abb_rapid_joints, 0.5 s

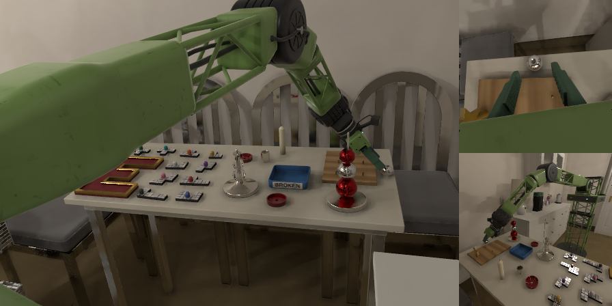R joints 0 82 50 -56 44 105, 1187 -144 45, 27 -58 -77, -91 -42 0, 57. Torso joints 859. Base. Camera 58 -339 601, 76 50 -41, 51 -86 -10
MoveAbsJ [0.2,82.4,49.6,-55.7,44.4,105.5], vmax, fine, tool0;
g_MoveTo 57.4;
Set_torso [858.5];
Set_base [0.0,0.0,0.0];

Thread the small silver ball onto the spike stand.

MoveAbsJ [1.3,85.4,44.9,-54.7,44.6,102.9], vmax, fine, tool0;
